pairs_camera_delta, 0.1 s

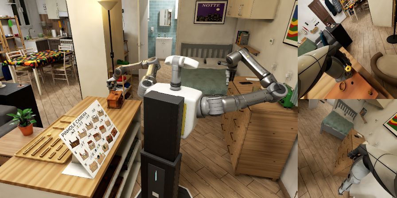R 608 -133 1428, -1 91 42, 49 -36 79, 104, tips 9 -10 133, 25 112 135, 7 113 135, -11 113 131. L -359 -96 1832, 0 91 42, 91 17 -38, 16, tips 16 -35 134, 26 -66 136, 7 -68 135, -11 -45 62. Base. Camera 808, 0 -91 -42

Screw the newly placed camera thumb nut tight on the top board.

R: position x=+0 y=+0 z=+0 rotation rx=+0.1 ry=+0.0 rz=-0.1 thumb thumb_x=+0 thumb_y=+0 thumb_z=+0 | L: position x=-1 y=+0 z=-2 rotation rx=+0.1 ry=+17.9 rz=+8.8 grip=-15 thumb thumb_x=+1 thumb_y=-13 thumb_z=-3 index index_x=-1 index_y=+7 index_z=-2 middle middle_x=+0 middle_y=+6 middle_z=-3 ring ring_x=+0 ring_y=-1 ring_z=-2 | base forward=+0 left=+0 turn_left=+0.0
